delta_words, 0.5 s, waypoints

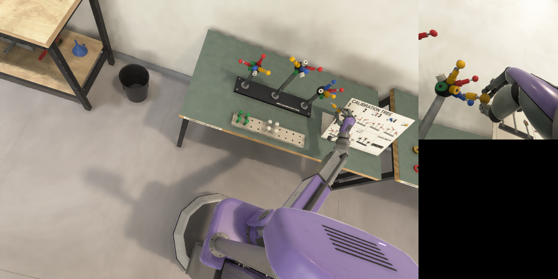R 985 1029 611, -4 34 94, 26 -90 34, 16, tips 14 29 122, 25 61 123, 7 60 122, -8 29 64, -17 31 56. Base. Camera 1960, 19 92 34, 98 -20 0

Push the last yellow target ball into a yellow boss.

R left 6 up 1 away 19 tipaway 2 cw 1 tipleft 3 close 15t504523491i497487496m499490495r500500499l500500501 B500500500
